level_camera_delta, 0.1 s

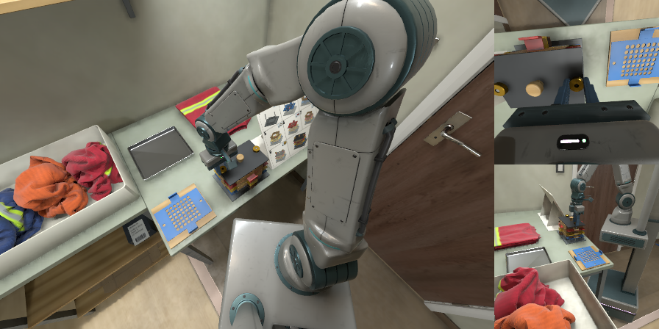R -88 565 342, 0 100 0, -79 0 -61, 25. Base. Head 6 57. Camera 703, 0 84 54, 100 0 0

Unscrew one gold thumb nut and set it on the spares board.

R501496500500500500475 B500500500
